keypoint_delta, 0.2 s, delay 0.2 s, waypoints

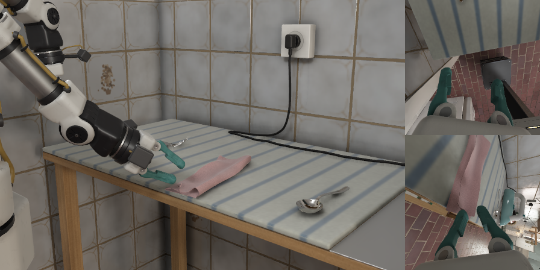R -58 274 822, 80 54 25, 52 -84 16, 17. L -341 181 1050, 9 99 4, 38 0 -92, 72. Camera 320, 0 24 97, 100 1 0

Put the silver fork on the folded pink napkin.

R487492496500499500500499500 L501500500500499500498500499
